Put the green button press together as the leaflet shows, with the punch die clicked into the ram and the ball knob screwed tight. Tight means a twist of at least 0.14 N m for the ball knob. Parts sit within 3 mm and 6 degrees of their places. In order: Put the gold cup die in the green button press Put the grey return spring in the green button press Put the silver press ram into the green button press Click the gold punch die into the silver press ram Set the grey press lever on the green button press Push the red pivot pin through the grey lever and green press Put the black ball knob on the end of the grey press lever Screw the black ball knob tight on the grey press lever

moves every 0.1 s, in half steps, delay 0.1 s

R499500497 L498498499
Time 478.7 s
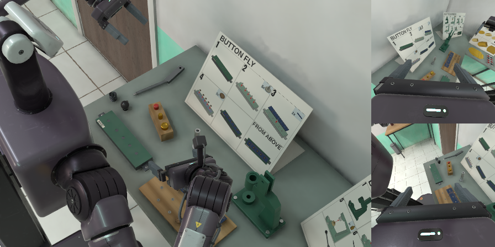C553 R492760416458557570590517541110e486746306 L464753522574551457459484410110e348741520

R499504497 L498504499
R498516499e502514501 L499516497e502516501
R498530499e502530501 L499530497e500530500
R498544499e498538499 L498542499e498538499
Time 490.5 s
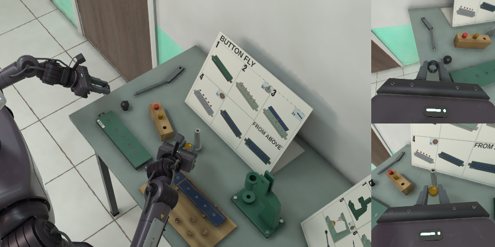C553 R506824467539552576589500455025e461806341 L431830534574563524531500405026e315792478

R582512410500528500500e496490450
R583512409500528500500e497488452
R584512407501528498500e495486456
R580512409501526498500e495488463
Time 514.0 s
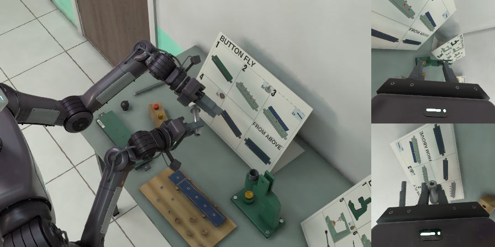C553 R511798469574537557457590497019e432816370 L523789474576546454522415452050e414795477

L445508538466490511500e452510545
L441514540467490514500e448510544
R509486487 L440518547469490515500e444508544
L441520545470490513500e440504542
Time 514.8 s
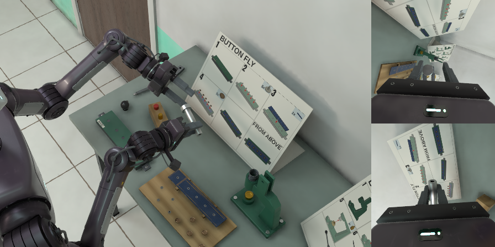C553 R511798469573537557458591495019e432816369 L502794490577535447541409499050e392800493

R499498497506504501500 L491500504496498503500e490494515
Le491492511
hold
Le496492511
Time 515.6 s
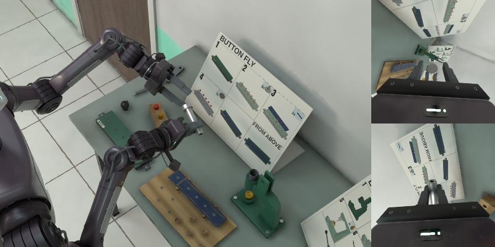C553 R511798469574536557457590498019e431816370 L500794492577535447542409502050e387798497

hold
hold
L499498493
L500498491
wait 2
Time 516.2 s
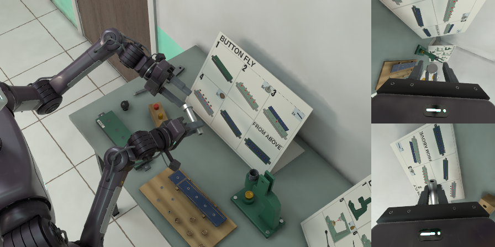C553 R511798469574536557457590498019e431816370 L501794491577535447542409502050e387799497

hold
L504500493
L511504488e505492507
R499496497500498500500 L521508482e505488512
L528512479e507486513
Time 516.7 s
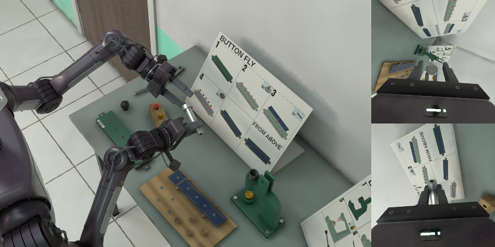C553 R511798469574536557457590498019e431816370 L503795490577535447542409502050e387798498

L525512480500500500500e508486511
R497496496 L521508482
L514504487
L508502490
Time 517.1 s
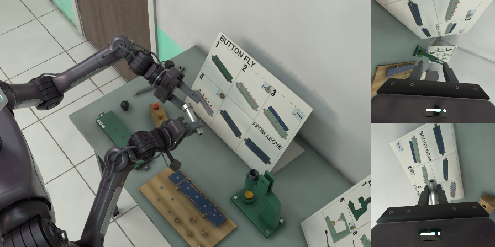C553 R511798469573537557457590497019e432816369 L508797486577535447542409502050e388796499

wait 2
L497498496500500500460
L497498496500500500460
L499498497500500500460
hold
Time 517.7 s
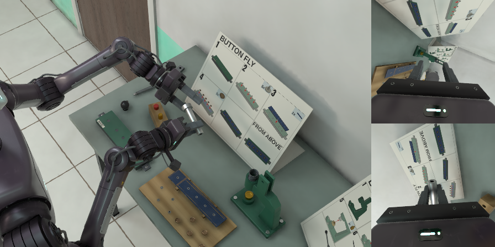C553 R511798469573536557457590497019e431816369 L509798486577535447542409502050e389796499

hold
L497498496500500500463
hold
hold
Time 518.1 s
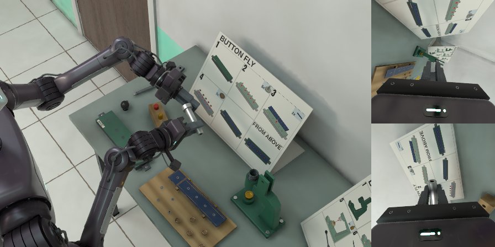C553 R511798469573537557457590497019e431816369 L509798486577535447542409503011e389796499

hold
hold
hold
hold
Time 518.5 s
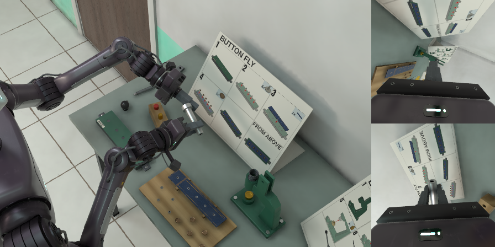C553 R511798469573536557457590497019e431816369 L509798486577535447543410503000e389796499

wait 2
L498496495501500498540
L498496495501500498540
L498496495500502500540
L500496496500502500540
L499496497500500500540
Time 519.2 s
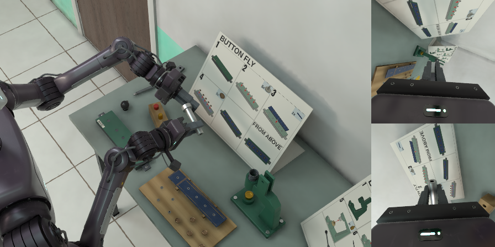C553 R511798469573536558457590497019e431816369 L509798486577535446542409502016e389796499

L498498499500498500527
hold
hold
L497498496502498501500
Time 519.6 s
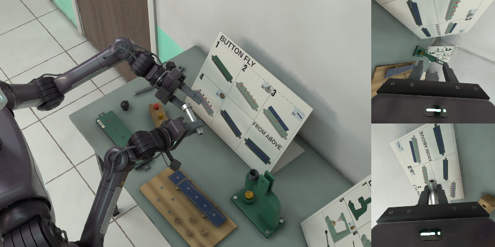C553 R511798469573536557457590497019e432816369 L509798486577534447542409503051e389796499

L493496496504494500500
L484492496507486499500
L478488495511478501500
L473484494512472502500
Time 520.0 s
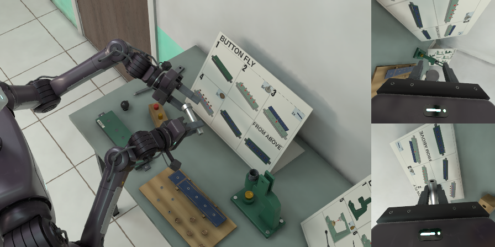C553 R511798469573537557457590497019e431816369 L507797486581537454542409502051e386798498

L471482495513470501500
L471484495513472501500
L474486497513474501500
L480488498509480500500
